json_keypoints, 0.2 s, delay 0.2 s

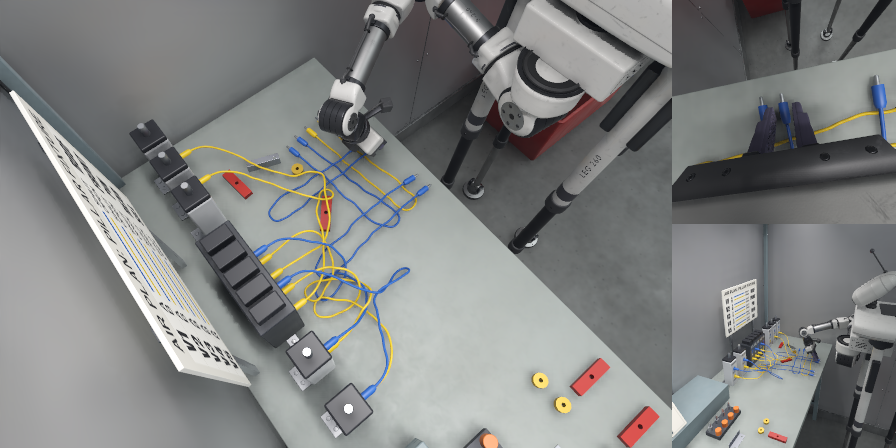R 439 -235 917, -50 1 -86, 1 100 0, 22. Base. Camera 885 192 1846, -23 -32 -92, -76 64 -3
{"arm": {"points": [499.7, -235.9, 1020.5, 439.0, -256.3, 916.8, 439.4, -213.9, 916.9]}, "base": [0.0, 0.0, 0.000]}

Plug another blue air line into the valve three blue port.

{"arm": {"points": [499.5, -234.3, 1000.8, 439.5, -244.1, 896.8, 439.8, -223.7, 896.7]}, "base": [-0.1, 0.0, 0.000]}
